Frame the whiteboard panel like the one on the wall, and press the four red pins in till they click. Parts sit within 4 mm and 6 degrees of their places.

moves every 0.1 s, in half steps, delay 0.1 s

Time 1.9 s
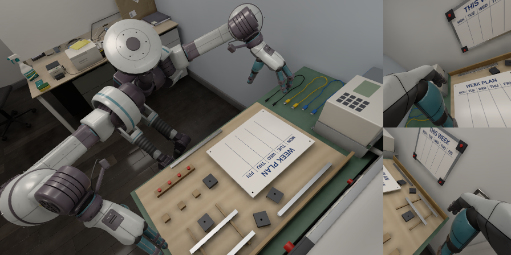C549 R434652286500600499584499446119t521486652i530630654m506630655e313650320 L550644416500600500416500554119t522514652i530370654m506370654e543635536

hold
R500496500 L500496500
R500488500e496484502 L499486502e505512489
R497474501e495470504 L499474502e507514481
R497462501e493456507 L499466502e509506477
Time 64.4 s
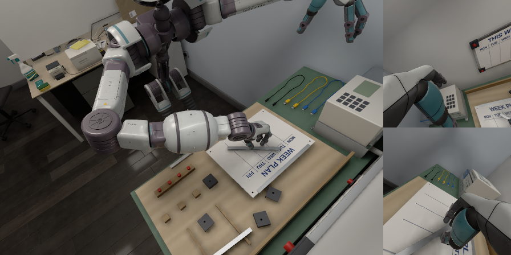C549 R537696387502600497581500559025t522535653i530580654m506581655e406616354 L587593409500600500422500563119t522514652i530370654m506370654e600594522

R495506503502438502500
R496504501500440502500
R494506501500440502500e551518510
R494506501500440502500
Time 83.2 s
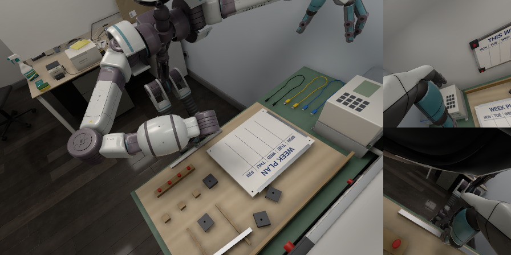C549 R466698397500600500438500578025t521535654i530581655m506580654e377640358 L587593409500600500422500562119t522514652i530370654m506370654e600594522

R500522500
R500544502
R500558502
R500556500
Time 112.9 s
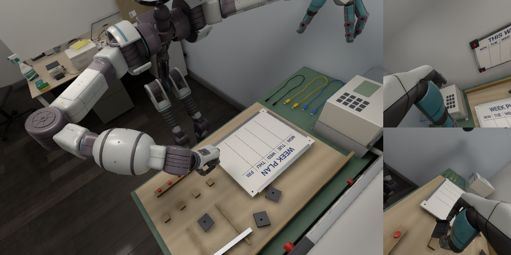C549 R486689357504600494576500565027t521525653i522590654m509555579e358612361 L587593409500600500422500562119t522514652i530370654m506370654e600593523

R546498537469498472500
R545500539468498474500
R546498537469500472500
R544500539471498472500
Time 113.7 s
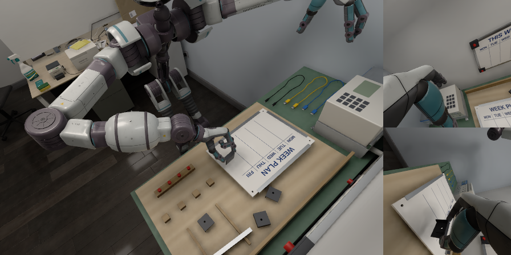C549 R507687371541579455575500567027t521525653i522590654m509555579e356614361 L587593410500600500422500562119t522514652i530370654m506370654e600594522

R540508534470498474500
R544508535468498474500
R546506535468498474500
R548506536468498474500
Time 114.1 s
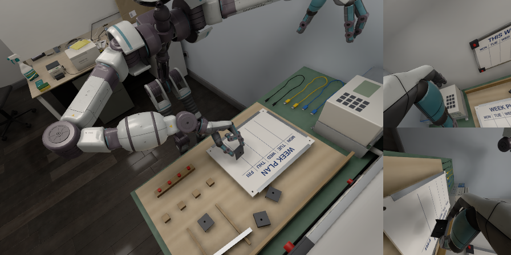C549 R516686377554559441574500567027t521525653i522590654m509555579e359630362 L587593409500600500422500562119t522514652i530370654m506370654e600593522

R538516526475498479500
R522528514484498487500
R507528503491500492500
R502518502
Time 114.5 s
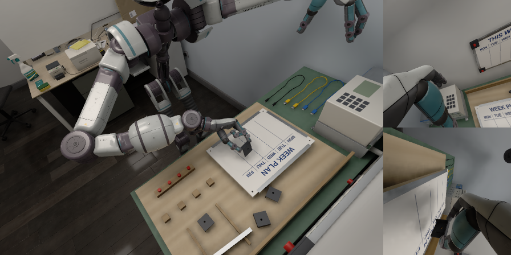C549 R523688382561543434573500568027t521525653i522590654m509555579e363647364 L587593409500600500422500562119t522514652i530370654m506370654e600593522

R500508500
hold
hold
hold
R500516498
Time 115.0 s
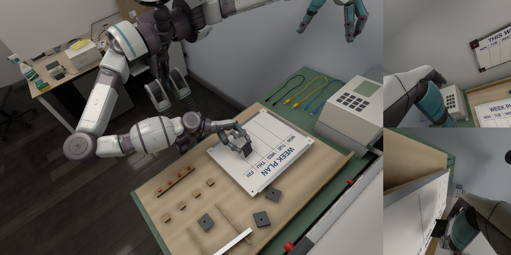C549 R523690382562542433574500568027t521525653i522590654m509555579e362650365 L587593409500600500422500562119t522514652i530370654m506370654e600593522

R498528498
R498528500
R497516504498500500500
R495512507496500497500
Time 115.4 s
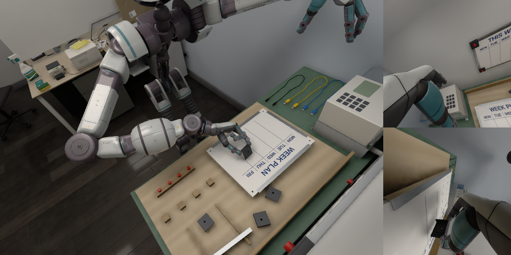C549 R523694381562542433574500568027t521525653i522590654m509555579e362653366 L587593409500600500422500562119t522514652i530370654m506370654e600593522

R492510509496500497500
R490510508496500497500
R490510508496500497500
R492510509496500497500
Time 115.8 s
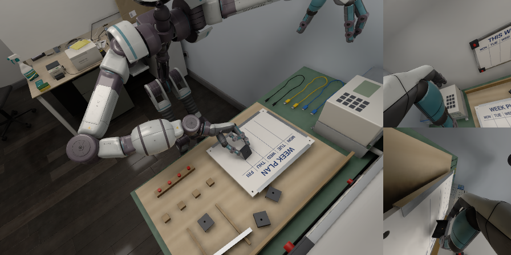C549 R522696383562540432574500568027t521525653i522590654m509555579e360656368 L587593410500600500422500562119t522514652i530370654m506370654e600593522

R492510509496500497500
R495512507496500497500e492514509
R495512507497500495500e492514509
R495512507497500495500
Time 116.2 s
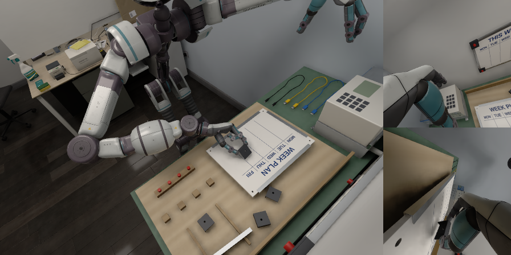C549 R520697384563536431574500568027t521525653i522590654m509555579e358659370 L587593409500600500422500562119t522514652i530370654m506370654e600593522

R492510509496500497500
hold
R498502502
hold
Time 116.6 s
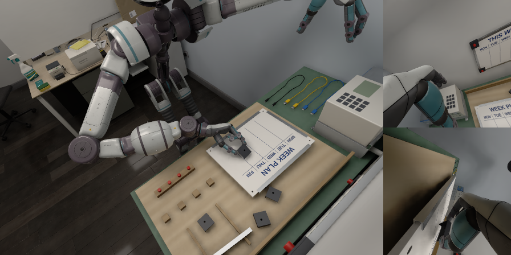C549 R519699386564533431574500568027t521525653i522590654m509555579e357662372 L587593409500600500422500562119t522514652i530370654m506370654e600593522

hold
Rt502509499i501492499
Rt500503500i500497500
Rt500499500i500501500
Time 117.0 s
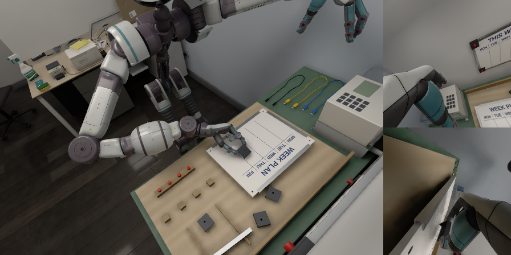C549 R519699386564533431574500568027t521525653i522590654m509555579e356662372 L587593409500600500422500562119t522514652i530370654m506370654e600593522

hold
Rt500499500i500501500
hold
Rt500497500i500503500
Rt500492500i500507500m500499504
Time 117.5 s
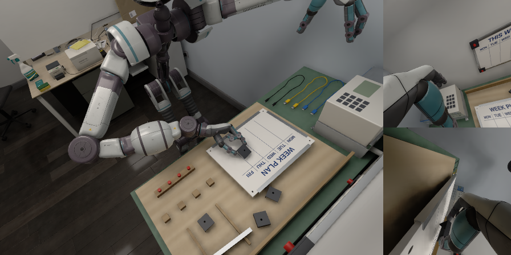C549 R519699386564533431574500568030t521523653i522593654m509555579e356662372 L587593409500600500422500562119t522514652i530370654m506370654e600593522

Rt500490500i500510500m500499508
Rm500498509
Rm500500508
Rm500501506
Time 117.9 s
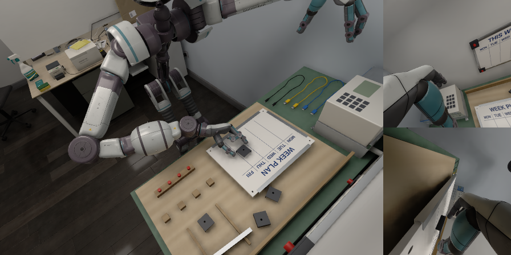C549 R519699386564533431574500568043t521514653i522602654m509553587e357662372 L587593409500600500422500562119t522514652i530370654m506370654e600593522

Rm500501504
hold
Rm500500501
Rm500500501
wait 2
R500498500
R500492500
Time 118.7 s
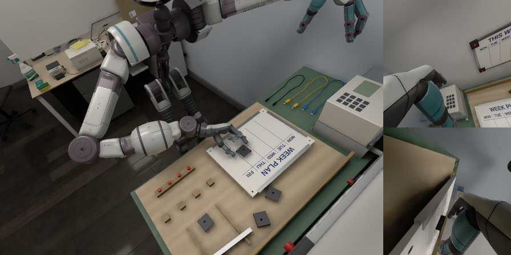C549 R519699386564533431574500568045t521513653i522603654m509554593e357662372 L587593409500600500422500562119t522514652i530370654m506370654e600593522

R500486500
R500480500
R500476500
R500468498502500502500
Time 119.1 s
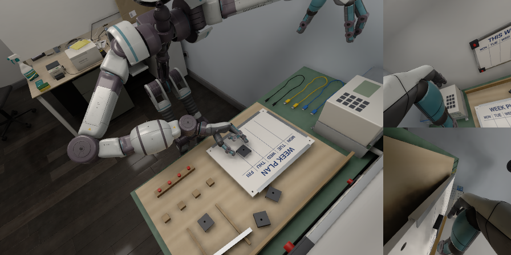C549 R519697386564533430574500568045t521513653i522603654m509554593e357660371 L587593409500600500422500562119t522514652i530370654m506370654e600593522

R503466496505500505500
R503472493514502513500
R504484491523502521500
R506486489528500526500
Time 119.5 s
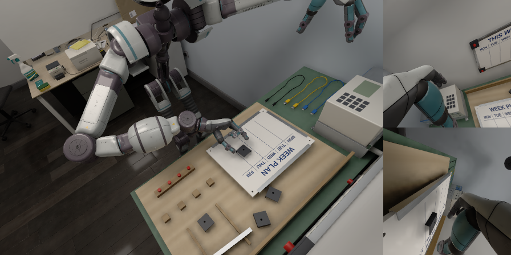C549 R519691385562539432574500567045t521513653i522603654m509554593e358653367 L587593409500600500422500562119t522514652i530370654m506370654e600594522

R507490487530500526500
R507490485530500526500
R509490487530500526500
R509488487529500528500e546410474
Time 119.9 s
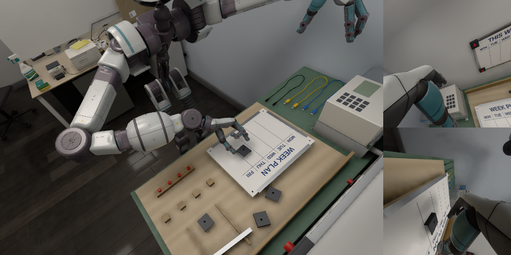C549 R520690384553562442573501568045t521513653i522603654m509554593e365637361 L587593409500600500422500562119t522514652i530370654m506370654e600593522

R509490487529500528500e547414478
R509490485530500526500e546424484
R511492486530500526500e545438488
R509494485529502528500e547452491
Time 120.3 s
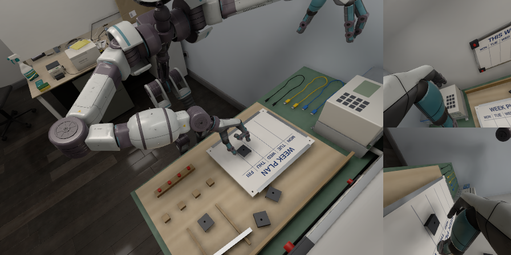C549 R521690382540581457573502569045t521513653i522603654m509554593e374621356 L587593409500600500422500562119t522514652i530370654m506370654e600594522

R509494487529500528500e546470492
R509496487529500528500e548486493
R510496488530500526500e546496494
R510498488530500526500
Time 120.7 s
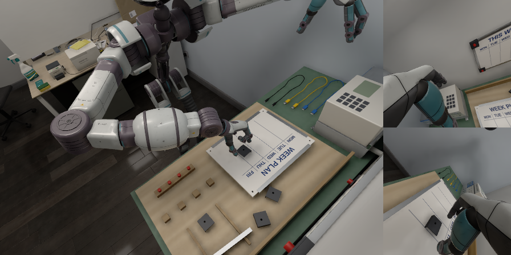C549 R522689380522594474572502569045t521513653i522603654m509554593e383614355 L587593409500600500422500562119t522514652i530370654m506370654e600593522

R509496487528500526500
R508500491522500523500
R507498493517500517500
R503498496510500510500
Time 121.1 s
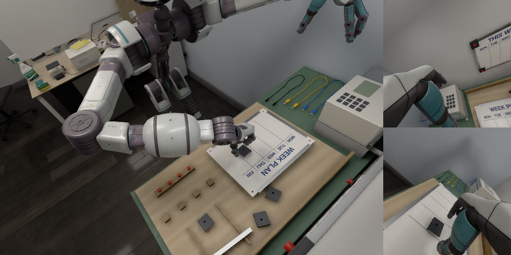C549 R523689378504600493571502570045t521513653i522603654m509554593e392616354 L587593409500600500422500562119t522514652i530370654m506370654e600593522

R500500498505500505500
hold
hold
hold
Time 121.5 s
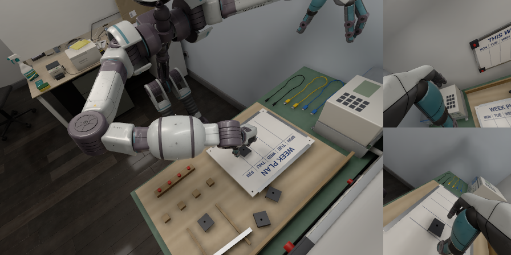C549 R523689378499600498571502570045t521513653i522603654m509554593e395616354 L587593409500600500422500562119t522514652i530370654m506370654e600593522

hold
Rt500499500i500502500m500500501
Rt500494501i501508501m499501514
Rt500484501i504518501m498512538
Rt500478499i507521499m497547555
Rt500480498i507516499m498572546
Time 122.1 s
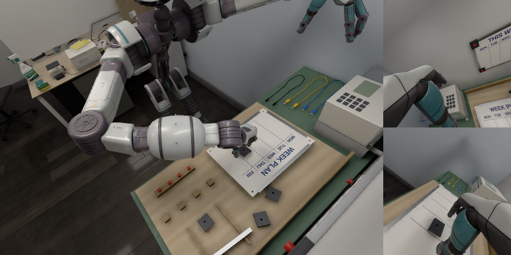C549 R523689378499600498571502570057t521506654i523612656m508555609e395616354 L587593409500600500422500562119t522514652i530370654m506370654e600593522

Ri505510498m499554524
Ri502505499m500531503
Rm500513499
hold
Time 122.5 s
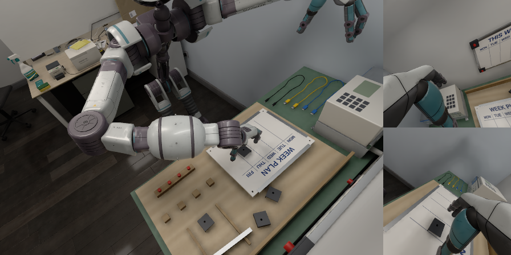C549 R523689378499600498571502570118t521487652i530630653m505621656e395616354 L587593409500600500422500562119t522514652i530370654m506370654e600593522

R500504502t500507501i500494501m500497500
R501518515500504498500t500510502i500491502m500490500e500500500
R501530525500506498500t500513501i500489501m500489500
R503532529500506498500t500512500i500490500m500490500
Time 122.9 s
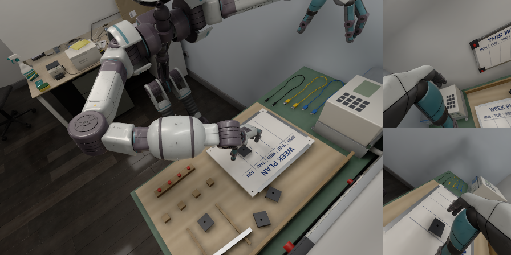C549 R523690378499600498571502570115t522490653i530626654m505626655e395616354 L587593409500600500422500562119t522514652i530370654m506370654e600593522

R502528523500504498500t500511500i500490500m500490500
R501518515t500510500i500490500m500489500
R501508506500502498500t500510500i500490500m500489500
Rt500511500i500490500m500489500
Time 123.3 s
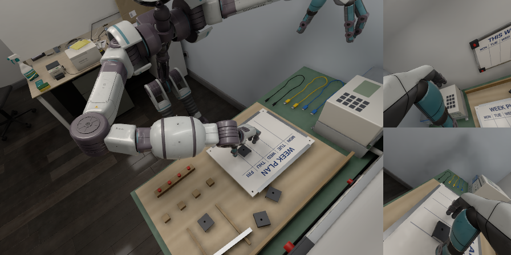C549 R523696384500600498574501567084t522506653i530611655m505610655e395618354 L587593409500600500422500562119t522514652i530370654m506370654e600593522

Rt500509500i500490500m500495500
Rt500503500i500496500m500495500
Rt500502500i500496500m500496500
Rt500499500i500499500m500499500
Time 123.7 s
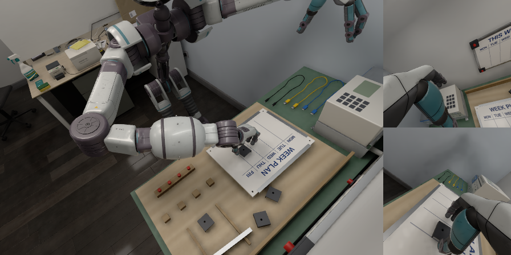C549 R523696384501600499574500567063t522517653i530600655m505601655e395619354 L587593409500600500422500562119t522514652i530370654m506370654e600593522

R500508500t500504500i500496500m500499500
R502524500t500501500i500498500m500499500
R502534500500498500500t500502500m500498500
R500532500e510508500
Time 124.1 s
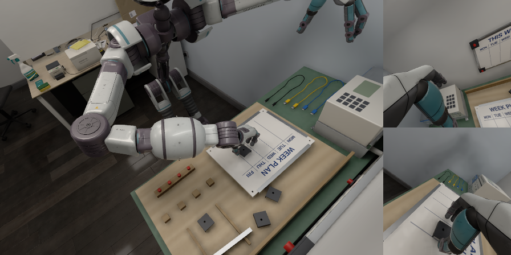C549 R523698384501600499574500567059t522518653i530597655m506599655e395620354 L587593410500600500422500562119t522514652i530370654m506370654e600593522

R500522500500500500500e508502500
Re504502501
hold
R500498500
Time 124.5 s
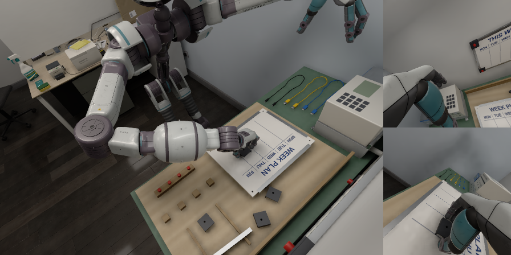C549 R524704384501600499574500567058t522519653i530597655m506597655e396622354 L587593409500600500422500562119t522514652i530370654m506370654e600593522

hold
hold
Ri500498500m500498500
Rt500504500i500494500m500495500
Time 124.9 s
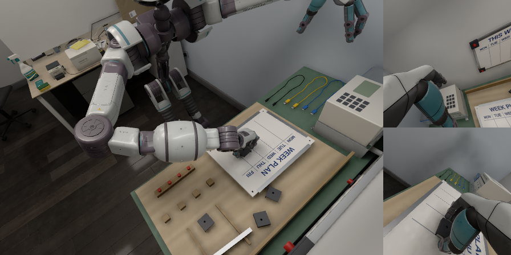C549 R524703384501600499574500567058t522519653i530597655m506597655e396622354 L587593409500600500422500562119t522514652i530370654m506370654e600593522

Rm500494500
Rt500505500i500494500m500495500
Rt500504500i500494500m500494500
Rt500499500i500493500m500494500
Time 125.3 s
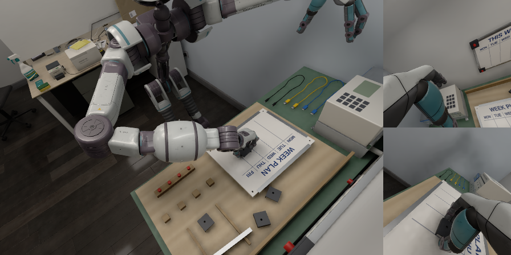C549 R524703384501600499574500567049t522522653i530591655m506591655e396622354 L587593409500600500422500562119t522514652i530370654m506370654e600593522

Rt500502499i500497499m500499499
Rt500508499i500496499m500499499
Rt501516498i500494498m500499499
Rt501517498i500491498m500497499
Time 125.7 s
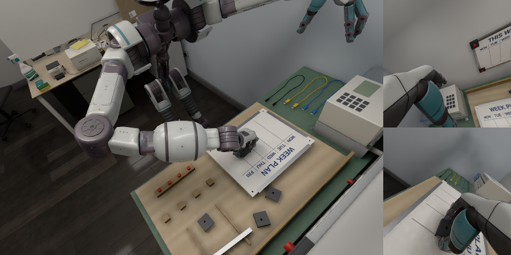C549 R524703384501600499574500567047t522521653i530588655m506589654e396622354 L587593409500600500422500562119t522514652i530370654m506370654e600593522

Ri500490498m500495499
hold
hold
R500480500
R506462501500502500500
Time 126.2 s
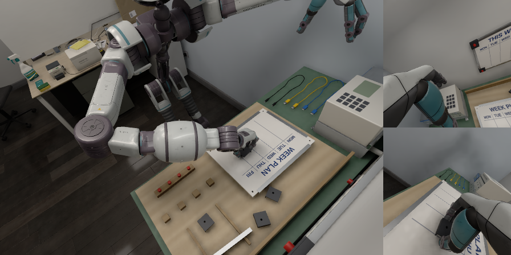C549 R524703384501600499574500567045t522523653i530588655m505589654e396622354 L587593409500600500422500562119t522514652i530370654m506370654e600593522

R530458502500516502500
R556468505499534504500
R580482507497548504500e567448501
R592494507497554504500e580440505
